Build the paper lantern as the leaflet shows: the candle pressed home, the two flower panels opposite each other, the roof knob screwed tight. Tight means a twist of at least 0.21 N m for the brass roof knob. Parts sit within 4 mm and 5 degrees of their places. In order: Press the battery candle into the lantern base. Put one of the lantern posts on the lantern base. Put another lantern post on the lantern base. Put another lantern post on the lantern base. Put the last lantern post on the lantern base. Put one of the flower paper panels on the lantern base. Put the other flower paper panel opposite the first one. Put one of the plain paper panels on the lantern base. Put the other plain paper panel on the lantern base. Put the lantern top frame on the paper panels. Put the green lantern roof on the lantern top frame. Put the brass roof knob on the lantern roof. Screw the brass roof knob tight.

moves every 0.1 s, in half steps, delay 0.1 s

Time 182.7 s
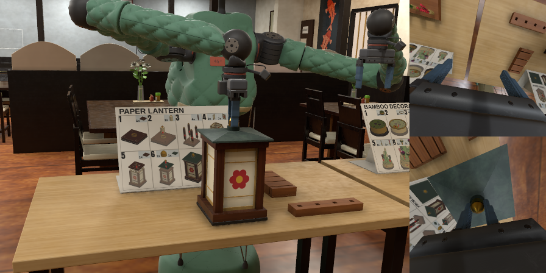C512 R520548530500600500505500400028e407467584 L647525598500600501404500472110e704521698

R497498502500524500500
hold
hold
R498498501500504500516
hold
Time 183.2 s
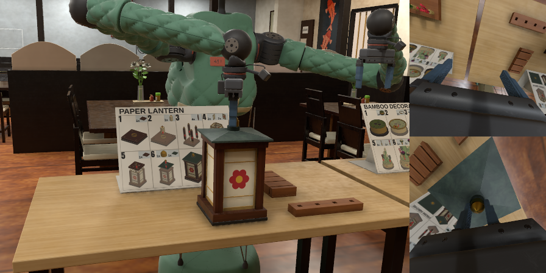C512 R520548530500600499488500401029e407465584 L647524599500600501404500472110e704521698

hold
hold
R497494502
R496486501
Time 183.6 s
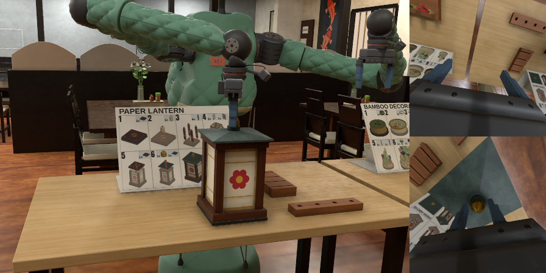C512 R520548530500600500486500401045e407465584 L647525598500600501404500472110e704521698

R496472501
R495448504
R490428513
R465428531
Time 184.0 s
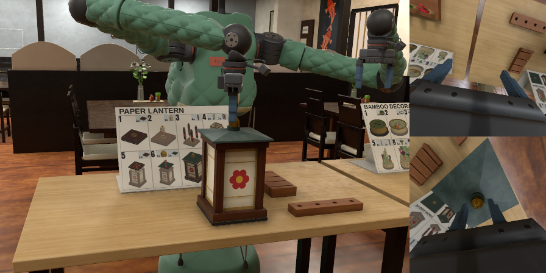C512 R519542530500600499486499401045e406463585 L646525598500600501404500472110e704521698

R440438547
R427454559e436490538
R424466566e435494540
R429478562e439504538
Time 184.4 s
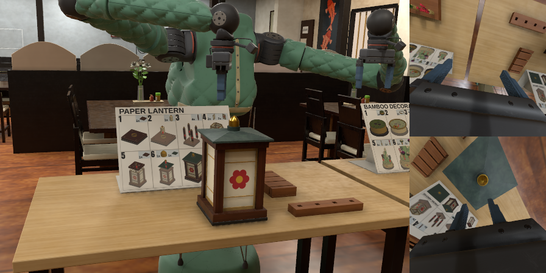C512 R509529539501600499486499401045e394459592 L646524599500600501404500472110e704521698

R441482554e449508533
R455486541e467506522
R473488527
R486492515
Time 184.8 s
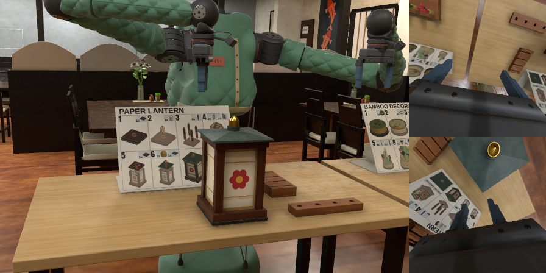C512 R497526550501600499486499401045e381459601 L646524599500600501404500472110e704521698

hold
hold
hold
hold
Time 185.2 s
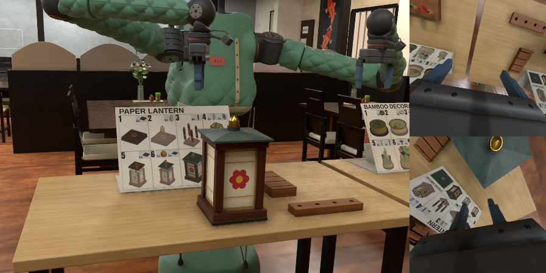C512 R495525551500600499486500401045e379459603 L646525598500600501404500472110e704521698

R500498503
hold
R501498502
hold
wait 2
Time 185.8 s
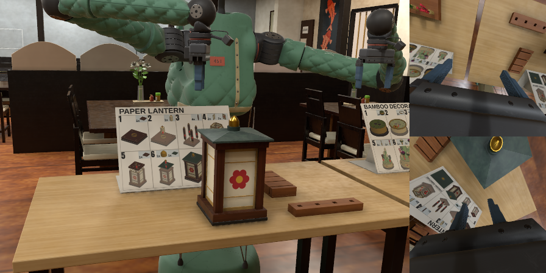C512 R496525551500600500486500401045e380459602 L646524598500600501404500472110e704521698

hold
hold
hold
hold
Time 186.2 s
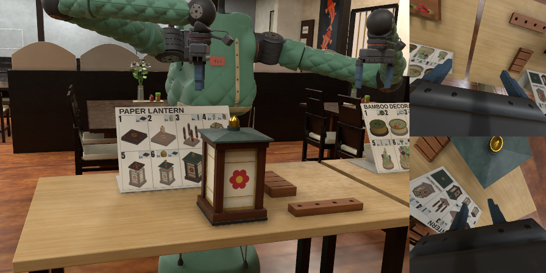C512 R496525551500600500486500401045e380459602 L646524598500600501404500472110e704521698

hold
hold
